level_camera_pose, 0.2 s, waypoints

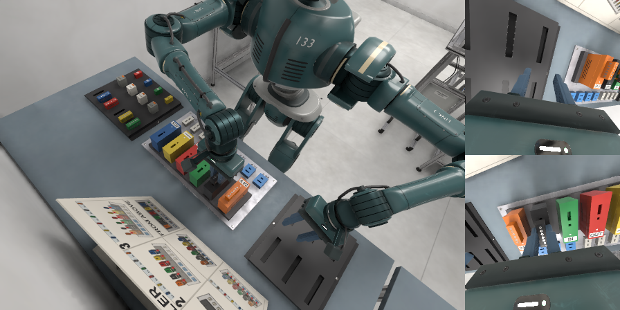R 26 577 301, 0 100 0, -75 0 67, 15. L 231 605 170, -42 91 3, -70 -34 63, 46. Base. Camera 668, 10 84 54, 99 -11 0
R506644325500600500425500567015 L558651293458591503430466563046 B500500500

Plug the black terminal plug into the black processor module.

R506645325500600500425500567000
